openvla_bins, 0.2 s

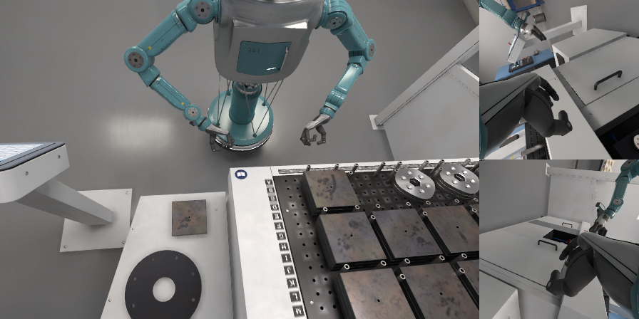R -72 -37 1199, 17 95 26, 95 -23 20, 15, tips 17 26 106, 17 68 107, 6 44 74. L 326 -58 1160, 9 99 8, 99 -10 10, 15, tips 17 -25 107, 17 -68 108, 6 -44 74. Base. Camera 1217, 10 -37 -92

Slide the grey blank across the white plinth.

128 128 128 128 128 128 40 128 128 128 128 128 128 128 128 128 104 128 154 141 133 150 41 128 128 128 128 128 128 128 128 128 128 128 128
